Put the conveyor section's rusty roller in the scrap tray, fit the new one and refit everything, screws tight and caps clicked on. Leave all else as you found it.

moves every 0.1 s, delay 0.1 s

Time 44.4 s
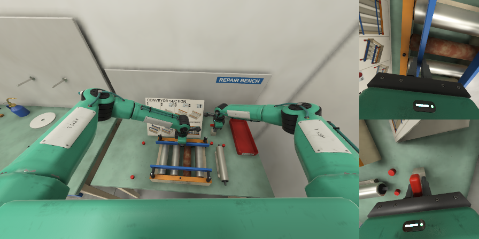C550 R567690385500600500507500600015e607582319 L502677348500600500493500400011e423575331

L499467499e494481502
L499459498e493476502
L498456499e491475501
L495458499500499500500e490477500
L488469500500494501500e489481499
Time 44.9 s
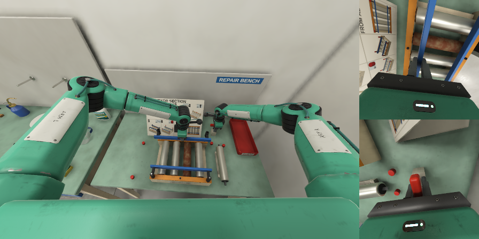C550 R567690385500600500507500600015e607582319 L502658348500600501493501400011e420564332

L478482500500488503500e486486498
Re496500502 L464495501500481504500e479493495
L451504503501475505500e472497493
L443508504502471506500e469499492
L442509503503471507500e469500490
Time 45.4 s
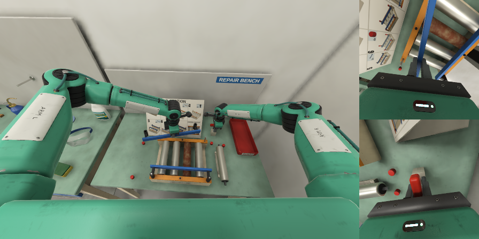C550 R567690385500600500507500600015e607581319 L485654349493600501526502403011e409557330

L441509502504470508500e472501490
L442509503505470508500e472501489
L441510503506469507500e473499488
L441511503507470507500
L445510503507472506500
